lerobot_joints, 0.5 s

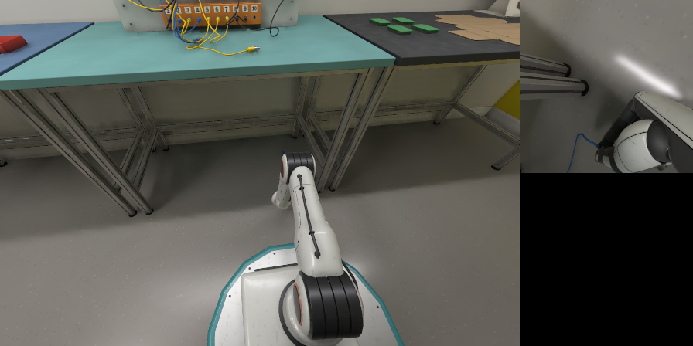R joints 5 79 87 55 -43 134, 750 -182 78, 95 -23 -22, -31 -47 -83, 0, tips 22 59 177, 23 74 179, 9 64 89, -14 61 79, -31 59 72. Torso joints 9. Base. Head -8 49. Camera 19 145 1073, 65 -9 -75, -14 -99 0
{"j1.pos": 5.0, "j2.pos": 79.0, "j3.pos": 87.1, "j4.pos": 54.8, "j5.pos": -42.8, "j6.pos": 134.0, "grip.pos": 0, "thumb_x.pos": 21.9, "thumb_y.pos": 58.7, "thumb_z.pos": 177.2, "index_x.pos": 23.3, "index_y.pos": 74.1, "index_z.pos": 178.7, "middle_x.pos": 8.8, "middle_y.pos": 63.8, "middle_z.pos": 89.1, "ring_x.pos": -14.1, "ring_y.pos": 61.1, "ring_z.pos": 79.4, "little_x.pos": -31.1, "little_y.pos": 59.2, "little_z.pos": 72.0, "t1.pos": 9.1, "forward.pos": 0.0, "left.pos": 0.0, "turn_left.pos": 0.0, "pan.pos": -7.8, "tilt.pos": 48.6}

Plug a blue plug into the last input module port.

{"j1.pos": 5.0, "j2.pos": 79.6, "j3.pos": 86.6, "j4.pos": 54.8, "j5.pos": -42.9, "j6.pos": 134.0, "grip.pos": 0, "thumb_x.pos": 24.3, "thumb_y.pos": 86.1, "thumb_z.pos": 166.7, "index_x.pos": 29.1, "index_y.pos": 46.1, "index_z.pos": 167.2, "middle_x.pos": 8.8, "middle_y.pos": 63.5, "middle_z.pos": 89.5, "ring_x.pos": -14.3, "ring_y.pos": 61.5, "ring_z.pos": 79.1, "little_x.pos": -30.5, "little_y.pos": 59.2, "little_z.pos": 72.0, "t1.pos": 19.0, "forward.pos": -0.1, "left.pos": 0.0, "turn_left.pos": 0.0, "pan.pos": -7.6, "tilt.pos": 48.6}
